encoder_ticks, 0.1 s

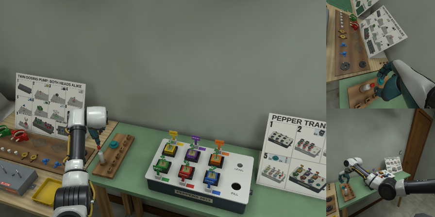R joints 57 -13 52 4 -74 -19, 691 -59 171, 0 0 -100, 89 46 0, 28, tips 15 25 124, 24 68 125, 7 68 125, -10 41 66, -21 39 60. Torso joints 424. Base. Camera -140 -415 997, 78 6 -63, 4 -100 -6
2698,1900,2641,2096,1203,1834,28,15,25,124,24,68,125,7,68,125,-10,41,66,-21,39,60,424,0,0,2048

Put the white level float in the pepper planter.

2688,1902,2640,2096,1214,1831,28,15,25,124,24,68,125,7,68,125,-10,41,65,-21,39,60,424,0,0,2048
